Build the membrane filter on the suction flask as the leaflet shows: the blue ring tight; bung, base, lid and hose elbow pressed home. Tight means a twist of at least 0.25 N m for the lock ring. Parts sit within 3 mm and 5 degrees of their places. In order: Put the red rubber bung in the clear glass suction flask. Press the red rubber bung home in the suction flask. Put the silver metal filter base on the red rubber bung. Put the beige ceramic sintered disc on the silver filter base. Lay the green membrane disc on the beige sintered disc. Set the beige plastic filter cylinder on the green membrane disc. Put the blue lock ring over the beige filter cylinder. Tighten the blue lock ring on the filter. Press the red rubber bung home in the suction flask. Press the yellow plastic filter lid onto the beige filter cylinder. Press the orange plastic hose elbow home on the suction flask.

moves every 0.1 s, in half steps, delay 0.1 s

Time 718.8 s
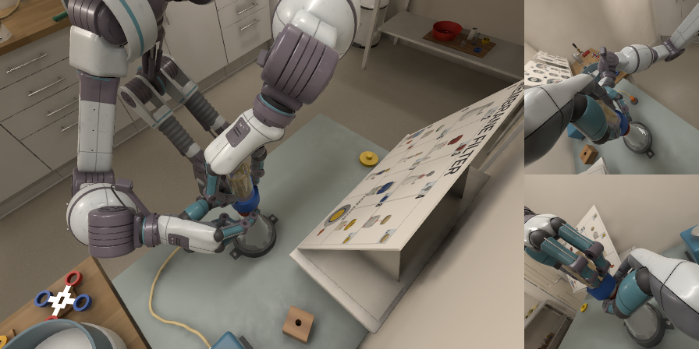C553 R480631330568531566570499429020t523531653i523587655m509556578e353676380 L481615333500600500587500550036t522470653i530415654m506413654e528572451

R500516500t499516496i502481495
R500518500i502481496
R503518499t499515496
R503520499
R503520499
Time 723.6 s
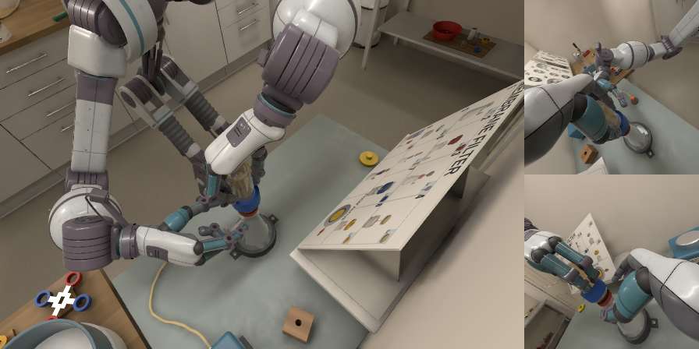C553 R470628322567534566570500429042t521515653i522601654m509554593e349672376 L482615333500600500587500550035t521470653i530416654m506413654e528571451

R451488478480498521500
R449496481480498521500
R447504485480500521500
R448510490480500521500
R451516498480500521500
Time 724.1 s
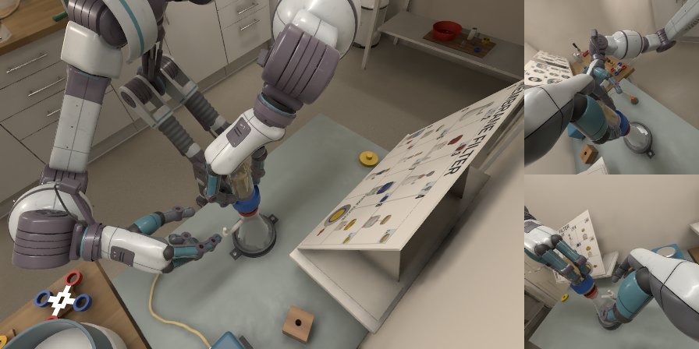C553 R457629317559556558570499429042t521515653i522601654m509554593e338662372 L481615333500600500587500550035t521470653i530416654m506413654e528571451

R457524504480498521500
R461534509480498521500
R465538511480500521500 Lt500488498i499506498m500505498
R468544512480500524500
R470544513479500523500
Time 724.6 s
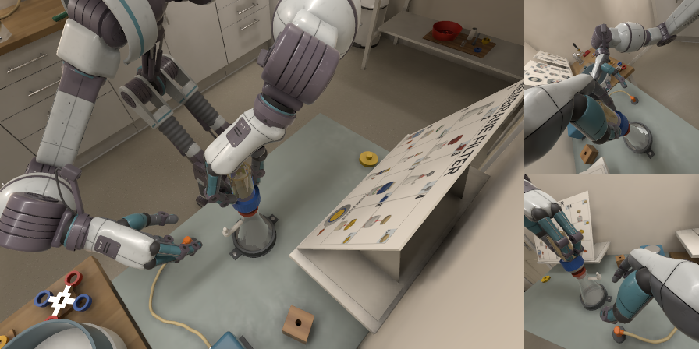C553 R446638319548574547570499429042t521515653i522601654m509554593e329659376 L482615333500600500587500550035t521470653i530416654m506413654e528571451

R469544515480500521500
R469544515480500521500
R474540515482498520500
R479536514486498517500
R485528510489500512500 L501502498
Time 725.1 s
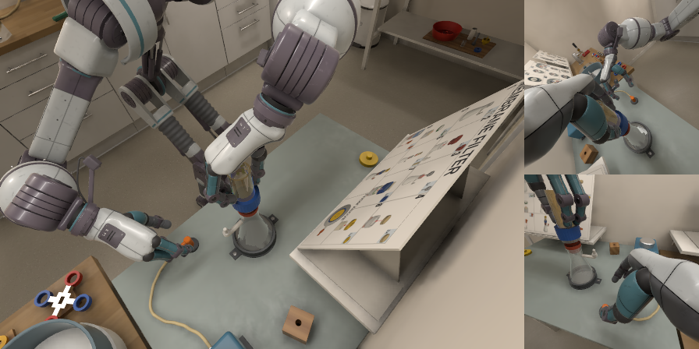C553 R439649322534588534571500429042t521515653i522601654m509554593e321657381 L482615333500600500587500550035t521470653i529416654m506413654e528571451

R490520506491500509500
R495510502
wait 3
L500500500
L500496500
L500494500
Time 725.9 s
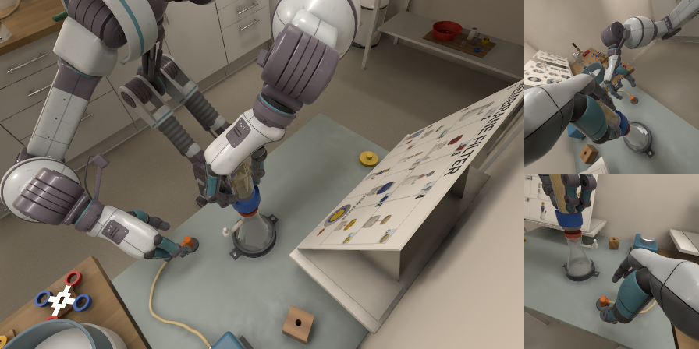C553 R437651322531590530571499429042t521515653i522601654m509554593e320657383 L481615333500600500587500550036t521470653i529416654m506413654e528571451

L500492500e499490502
Re504504500 L500492500
L500490500
L499494502
hold
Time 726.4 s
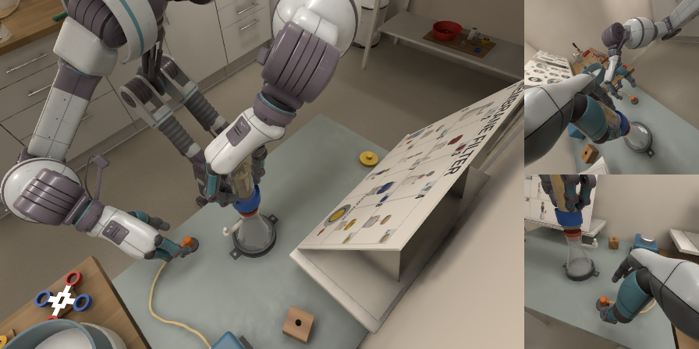C553 R437652323530590530571500430042t521515653i522601654m509554593e320658383 L482614333500600500587500550036t521470653i529416654m506413654e528571451

hold
hold
hold
L500496500
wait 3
L499498502
L500500500
L502502501
